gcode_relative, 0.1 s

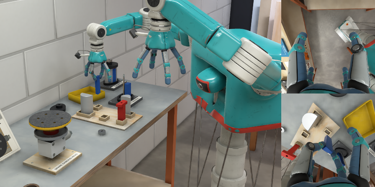R 468 -453 169, 0 0 -100, -76 -65 0, 20, tips 0 -18 124, 68 0 123, 0 15 125, -68 0 123. L 418 276 419, 0 0 -100, 0 -100 0, 126, tips 0 73 123, 73 0 123, 0 -73 123, -73 0 123. Base. Camera 796 1379 801, -26 -90 -36, -96 28 1

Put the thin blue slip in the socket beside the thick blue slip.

T1 G91 G1 X-7.4 Y-5.1 Z4.8 A0.0 B0.1 C-9.7 S5.8
T1 M100 (thumb) 0.0 -9.6 3.5
T1 M100 (middle) 0.0 12.3 5.3
